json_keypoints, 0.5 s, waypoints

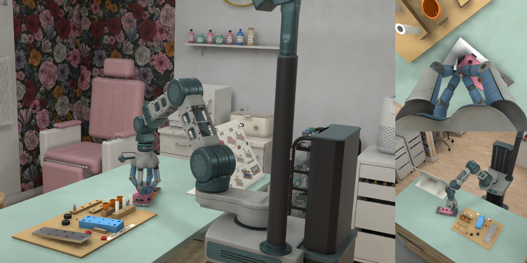R 601 -135 905, 0 0 -100, 24 -97 0, 16, tips 0 -16 157, 17 0 157, 0 18 158, -17 0 157. Base. Camera -502 1385 1522, 49 -85 -20, -86 -50 3
{"arm": {"points": [600.6, -134.5, 1025.5, 596.4, -117.4, 905.4, 605.1, -152.0, 905.5], "thumb": [0.0, -16.3, 157.4], "index": [17.4, 0.0, 157.1], "middle": [0.0, 18.4, 157.7], "ring": [-17.2, 0.0, 157.4]}, "base": [0.0, 0.0, 0.000]}

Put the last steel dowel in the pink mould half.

{"arm": {"points": [601.3, -133.6, 1045.3, 596.8, -115.3, 925.3, 606.1, -152.5, 925.4], "thumb": [0.0, -18.3, 157.6], "index": [18.2, 0.0, 157.5], "middle": [0.0, 19.5, 158.1], "ring": [-19.0, 0.0, 157.9]}}
